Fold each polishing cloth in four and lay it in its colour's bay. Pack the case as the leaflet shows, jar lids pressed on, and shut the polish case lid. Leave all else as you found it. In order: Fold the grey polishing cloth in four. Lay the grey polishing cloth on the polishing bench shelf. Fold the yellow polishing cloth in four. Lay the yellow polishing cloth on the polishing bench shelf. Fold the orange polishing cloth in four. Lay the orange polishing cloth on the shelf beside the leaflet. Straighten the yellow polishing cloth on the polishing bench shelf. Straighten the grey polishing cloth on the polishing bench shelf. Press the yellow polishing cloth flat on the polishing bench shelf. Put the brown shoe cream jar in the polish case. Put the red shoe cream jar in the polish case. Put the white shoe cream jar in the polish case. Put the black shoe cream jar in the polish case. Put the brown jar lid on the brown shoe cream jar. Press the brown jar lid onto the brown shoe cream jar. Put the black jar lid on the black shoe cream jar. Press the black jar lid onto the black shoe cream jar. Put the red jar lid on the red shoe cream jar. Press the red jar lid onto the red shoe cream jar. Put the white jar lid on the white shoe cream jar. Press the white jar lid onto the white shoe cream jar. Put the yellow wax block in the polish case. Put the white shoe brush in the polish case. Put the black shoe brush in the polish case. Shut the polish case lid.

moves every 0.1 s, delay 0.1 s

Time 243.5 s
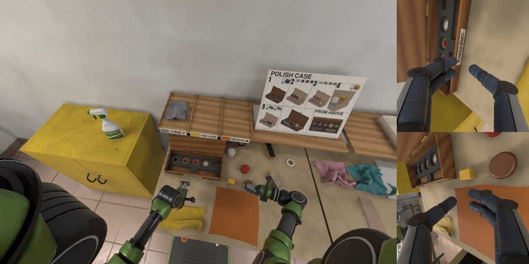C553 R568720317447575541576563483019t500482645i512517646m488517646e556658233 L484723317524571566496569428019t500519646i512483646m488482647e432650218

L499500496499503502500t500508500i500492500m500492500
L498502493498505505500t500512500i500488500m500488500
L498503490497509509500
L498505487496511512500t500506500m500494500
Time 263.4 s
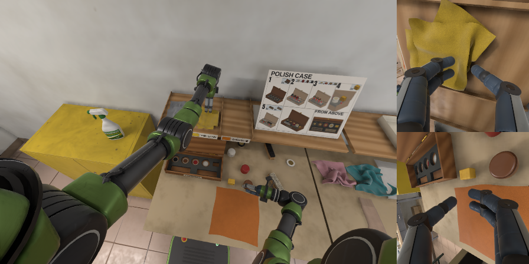C554 R568720317447574541576563483019t500482645i512517646m488517646e556658232 L516661411497598479512521597027t500523645i512479647m488479647e481608326

L498470499508500499500
L497469494508499499500
L497471488507499499500
L496474482506499499500
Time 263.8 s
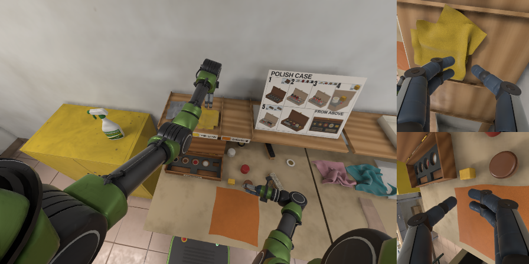C554 R568720317447574541576563483019t500482645i512517646m488517646e556658232 L516652412498599488512512599027t500523645i512479647m488479647e481612324

L495479476505498499500
L494482471504498499500
L494485467504497500500
L494486465504497500500
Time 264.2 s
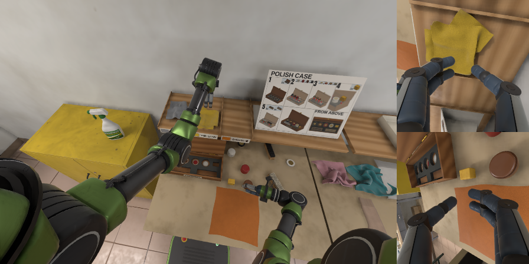C554 R568720317447574541576563483019t500482645i512517646m488517646e556658232 L514645405500600494510506599027t500523645i512479647m488479647e480620318

L493487465504497500500
L493488466503497500500
L494490471502497500500
L495493477501498500500
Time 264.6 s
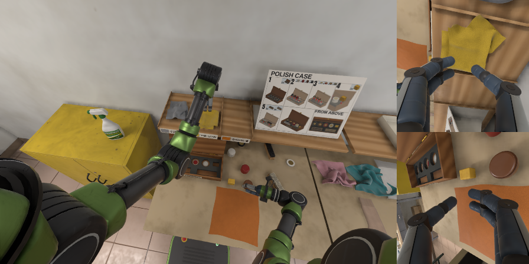C554 R568720317447574541576563484019t500482645i512517646m488517646e556658232 L513641394500600499507501600027t500523645i512479647m488479647e479628311

L497496486
L498497493
L499499497500500500500
L499499498
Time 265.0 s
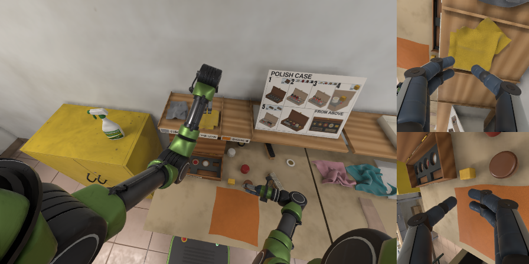C554 R568720317447574541576563483019t500482645i512517646m488517646e556658232 L512640390500600500505500600027t500523645i512479647m488479647e478631308

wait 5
L498499499
hold
hold
hold
hold
B495497500
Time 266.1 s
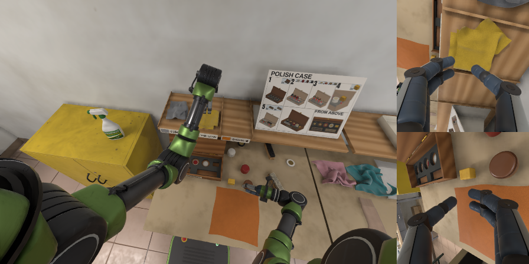C554 R568720317447574541576563483019t500482645i512517646m488517646e556658232 L512639390500600500506500600027t500523645i512479647m488479647e478631308

B486491500
B476484500
B468478499
B460472499
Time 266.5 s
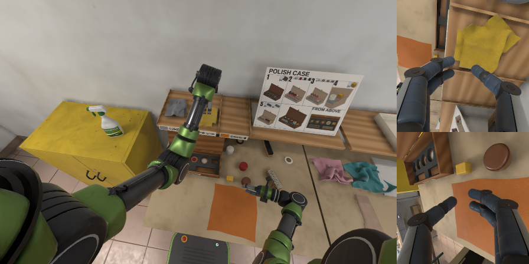C554 R568716315448575541576562482019t500482645i512517646m488517646e555653231 L512636389500600499506501600027t500523645i512479647m488479647e478627308

B453468499
B449466500
B448465500
B448465499
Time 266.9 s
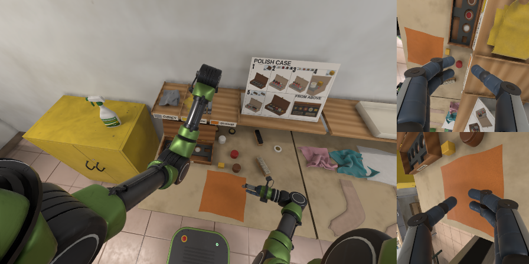C554 R567717311448574542576563482019t500482645i512517646m488517646e551654230 L512636385500600500507500600027t500523645i512479647m488479647e475628307

B449466499
B452468499
B457471499
B464475500
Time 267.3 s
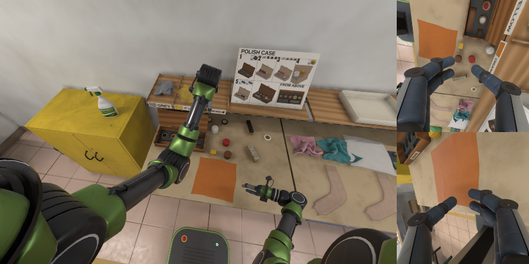C553 R569721315447574541576563484019t500482645i512517646m488517646e555659233 L513641387500600500506500600027t500523645i512479647m488479647e478633309

B472481500
B481487500
B491494500
hold
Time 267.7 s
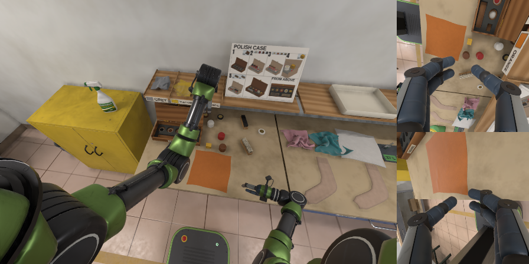C553 R565719322448574542576563482019t500482645i512517646m488517646e550657239 L510638396500600500507500600027t500523645i512479647m488479647e474631316

hold
hold
hold
hold
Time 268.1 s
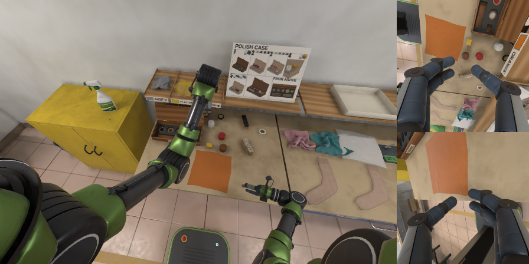C553 R567719317448575541576563483019t500482645i512517646m488517646e555657232 L511639391500600499506500600027t500523645i512479647m488479647e477631308

hold
hold
hold
hold
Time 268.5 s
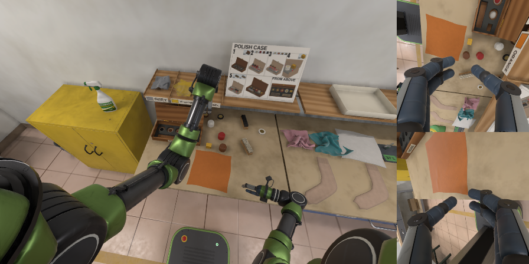C554 R567721322447574541576563484019t500482645i512517646m488517646e556659238 L510641395500600500505500600027t500523645i512479647m488479647e478633313

hold
hold
hold
R498499499501498498500t500501500i500499500m500499500 L498503496502496499500t500499500i500502500m500502500
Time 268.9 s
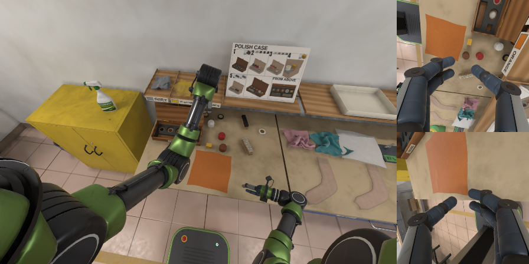C553 R567719317448575541576563483019t500482645i512517646m488517646e554657232 L511639390500600500506500600027t500523645i512479647m488479647e477631309

R497499500503497496500t500505500i500496500m500496500 L496509494503492498500t500495500i500506500m500505500
R496499501504494493500 L494516492505486496500m500505500
R495500501505493491500t500505500i500495500m500496500 L492520490507483495500t500495500i500506500m500505500
R494500501506492490500t500504500i500495500m500495500 L491523488508480494500t500495500i500506500m500505500
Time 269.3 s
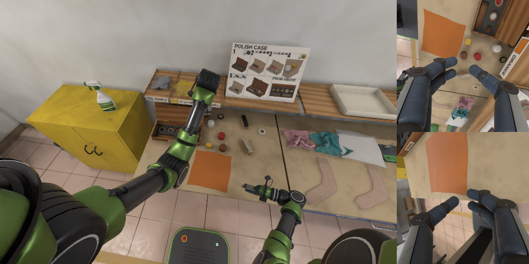C553 R566719318449575541579560487013t500485645i512515646m488515646e554657233 L510641390502600503499497600020t500519645i512483647m488482647e476633306

R494500501506491490500t500502500i500499500m500499500 L491524487509479494500t500495500i500506500m500505500
R494500501506491490500t500505498i500496499m500496499 L491524487509479494500t500495500m500505500
R494500501506491489500t500501500i500499500m500499500 L492525488508479494500t500498499i500502499m500502499
R494500501506491489500t500504499i500497499m500497499 L492525488508479494500t500495498i500504498m500504498
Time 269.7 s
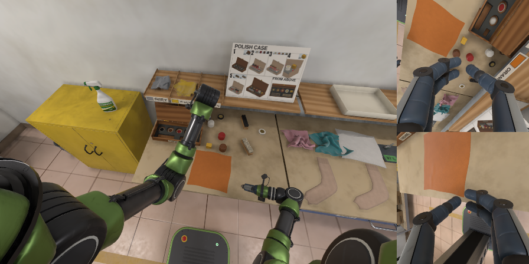C553 R564720318454578542586550500004t500490645i512510646m488511646e553657232 L507650386507599514473488596007t500513645i512489647m488488647e473641297

R494501501506491489500t500499500i500501500m500501500 L493525488508479494500t500499499i500502499m500501499
R494501501506491490500t500499501i500500501m500500501 L493525488509479495500t500496499i500504499m500503499
R494501501506492490500i500501501m500500501 L493525489509479495500t500495498i500505499m500505499
R494500501507492490500 L493525489508479495500t500494498
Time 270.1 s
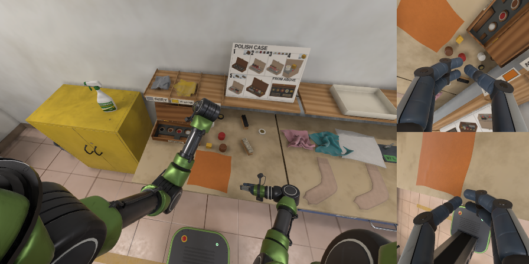C553 R563720319460581543591539512004t500490645i512510646m488511646e553657230 L505658383509596525450482585001t500510644i512492645m488491645e470646289

R495499501507491489500 L493525488508479494500i500503499
R495499501506491489500 L492526488508479494500t500504503i500495502m500497502
R495499501506491489500 L492526488508479493500m500496502
R494500501506491490500 L492525487507479493500
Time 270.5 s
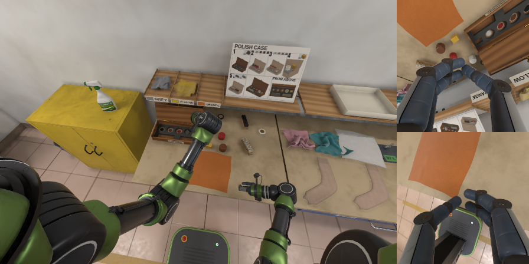C553 R561720320465582545594527523004t500489646i512510647m488510647e552657229 L503667380508593536431480569000t500508644i512493646m488493645e467650281

R494500501506491490500 L492525486505479492500
R494501501506491490500 L492526484504479491500
R495500501506491490500 L492526483503479489500
R495500501506492489500 L492527482502479489500
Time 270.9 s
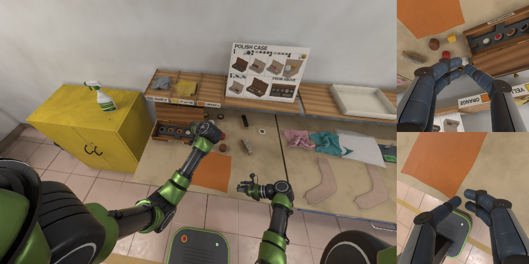C553 R560721321470583547593514534004t500489646i512510647m488510647e552657227 L501675375507590543415483550003t500511646i512490647m488491646e464652276

R494500501506492489500 L492526482501480488500
R493501501506491489500 L492527482501480488500
R493501501506491490500 L492527482501480488500
R493502500505490490500 L492527481501480488500
